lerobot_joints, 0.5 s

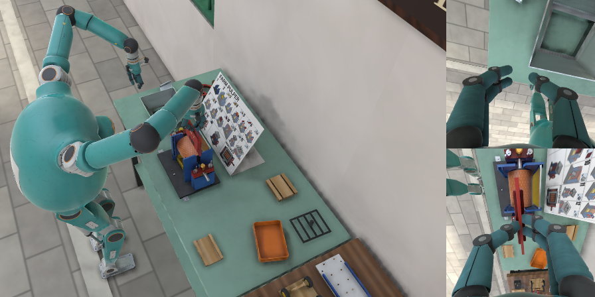R joints 142 67 -120 94 131 -75 40, 482 -201 348, 3 10 -99, 100 1 3, 0, tips 0 -8 144, 12 7 146, -12 8 145. L joints 119 90 -118 116 -77 66 -37, 404 341 169, 0 0 -100, 19 -98 0, 26, tips 0 22 145, 12 -21 146, -12 -22 147. Torso joints 469. Base. Camera 50 -1230 1581, 31 55 -77, 90 -44 4
{"right_j1.pos": 142.2, "right_j2.pos": 66.6, "right_j3.pos": -119.6, "right_j4.pos": 94.1, "right_j5.pos": 131.1, "right_j6.pos": -75.4, "right_j7.pos": 39.7, "right_grip.pos": 0, "right_thumb_x.pos": 0.0, "right_thumb_y.pos": -8.0, "right_thumb_z.pos": 144.1, "right_index_x.pos": 11.5, "right_index_y.pos": 7.4, "right_index_z.pos": 146.4, "right_middle_x.pos": -11.5, "right_middle_y.pos": 8.1, "right_middle_z.pos": 145.2, "left_j1.pos": 119.0, "left_j2.pos": 89.6, "left_j3.pos": -117.7, "left_j4.pos": 116.4, "left_j5.pos": -77.4, "left_j6.pos": 66.1, "left_j7.pos": -36.7, "left_grip.pos": 21, "left_thumb_x.pos": 0.0, "left_thumb_y.pos": 22.1, "left_thumb_z.pos": 145.3, "left_index_x.pos": 11.5, "left_index_y.pos": -21.4, "left_index_z.pos": 146.1, "left_middle_x.pos": -11.5, "left_middle_y.pos": -21.6, "left_middle_z.pos": 146.9, "t1.pos": 469.1, "forward.pos": 0.0, "left.pos": 0.0, "turn_left.pos": 0.0}

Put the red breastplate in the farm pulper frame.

{"right_j1.pos": 145.5, "right_j2.pos": 66.0, "right_j3.pos": -119.8, "right_j4.pos": 107.7, "right_j5.pos": 130.1, "right_j6.pos": -68.2, "right_j7.pos": 51.1, "right_grip.pos": 0, "right_thumb_x.pos": 0.0, "right_thumb_y.pos": 17.1, "right_thumb_z.pos": 129.0, "right_index_x.pos": 11.5, "right_index_y.pos": -17.1, "right_index_z.pos": 132.6, "right_middle_x.pos": -11.5, "right_middle_y.pos": -12.1, "right_middle_z.pos": 134.8, "left_j1.pos": 118.9, "left_j2.pos": 89.5, "left_j3.pos": -117.7, "left_j4.pos": 116.4, "left_j5.pos": -77.4, "left_j6.pos": 66.0, "left_j7.pos": -36.7, "left_grip.pos": 21, "left_thumb_x.pos": 0.0, "left_thumb_y.pos": 22.6, "left_thumb_z.pos": 146.1, "left_index_x.pos": 11.5, "left_index_y.pos": -21.6, "left_index_z.pos": 146.1, "left_middle_x.pos": -11.5, "left_middle_y.pos": -22.1, "left_middle_z.pos": 146.6, "t1.pos": 469.5, "forward.pos": -0.1, "left.pos": 0.1, "turn_left.pos": 0.0}
